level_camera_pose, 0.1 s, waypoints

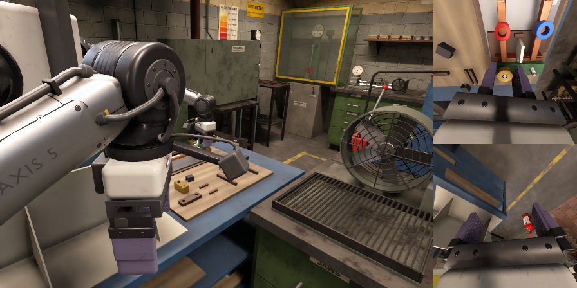R -77 211 255, 0 100 0, 5 0 -100, 94. L -40 424 1091, 0 100 0, -53 -1 85, 33. Base. Camera 510, 1 37 93, 100 -3 0
R481553314500600500505500400094 L490606523500600500447499585033 B500500500

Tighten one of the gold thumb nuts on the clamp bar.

L490606523500600500427500568033
